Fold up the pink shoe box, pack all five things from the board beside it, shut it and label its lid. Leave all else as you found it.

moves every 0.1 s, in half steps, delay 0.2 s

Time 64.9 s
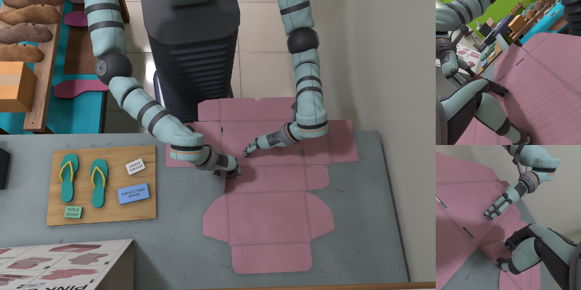C570 R510730311500598483600500501017t513524604i517554605m504553605e437690369 L540741334498600499597502525081t513508603i518411604m503410605e568710408

Rt500503500i500495500m500495500
Rt500503500i500495500m500495500
Rt499504500i500495500m500495500
Ri500495500m500495500
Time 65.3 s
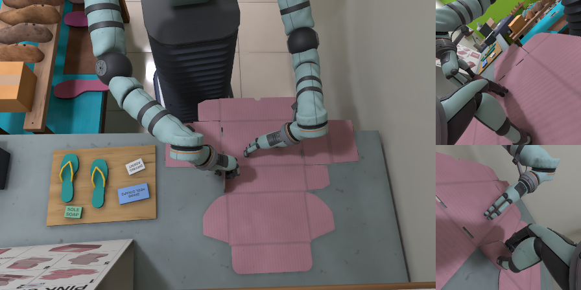C570 R510730311500598483600500501009t513527604i517548605m504548605e437690369 L540741334498600499597503525081t513508603i518411604m503410605e568710408

Rt500504500i500495500m500496500
Rt500504500
Rt501504499i500497499m500499499
Rt501510496i499494497m500497498 Lm499503502
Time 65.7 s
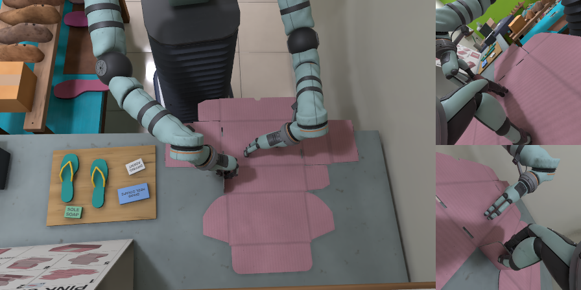C570 R510730311500598483600500501002t513530604i518544606m503544606e437690369 L540741334498600499597503525081t513508603i518411604m503410605e568710408

Rt502516493i499490495m500495497
hold
Ri499490496m501494497
hold
